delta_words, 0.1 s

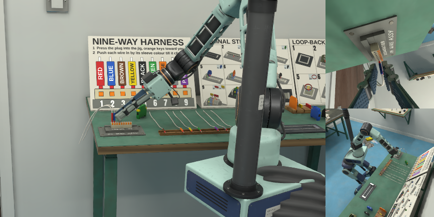R -118 459 1463, -75 63 -17, 22 0 -97, 15. Base. Camera 520, 1 28 96, 100 -5 0

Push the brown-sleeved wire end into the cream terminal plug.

R right 20 up 10 away 1 tipnear 3 cw 4 tipright 6 B500500500
